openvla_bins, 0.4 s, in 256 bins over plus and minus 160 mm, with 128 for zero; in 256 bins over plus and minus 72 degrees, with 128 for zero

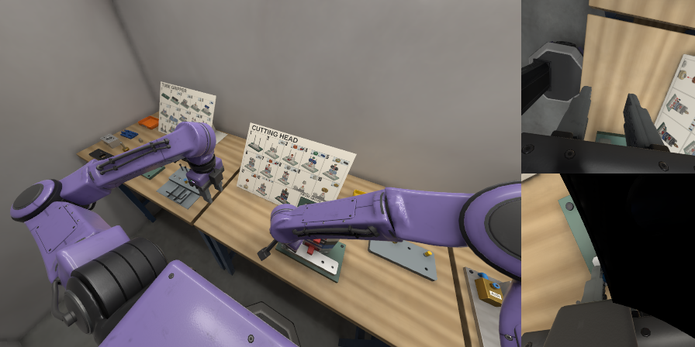R 91 236 599, 13 54 83, 77 47 -43, 12. L -152 62 558, 0 68 73, 49 -64 59, 42. Base. Camera 652, 0 -68 -73

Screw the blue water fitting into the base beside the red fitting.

128 124 123 128 127 128 25 128 128 128 128 128 128 114 128 128 128
